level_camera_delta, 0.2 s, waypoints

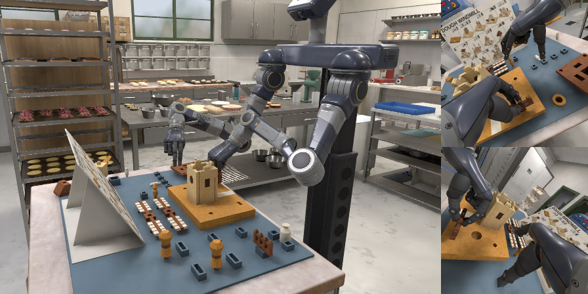R -156 426 1223, 1 95 -31, 5 -31 -95, 96, tips 15 -12 123, 23 106 124, 6 106 125, -10 40 66, -21 39 60. L -12 453 1204, -11 97 22, 89 -1 46, 4, tips 15 -36 124, 24 -55 125, 7 -55 125, -10 -43 56, -22 -41 51. Base. Camera 1448, 0 28 96, 100 -1 0

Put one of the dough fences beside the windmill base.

R500500500t500500500i500500500r500500500l500500500 L499507499500500500496t501491497i499504499m500504498r500500500l500500500 B500500500
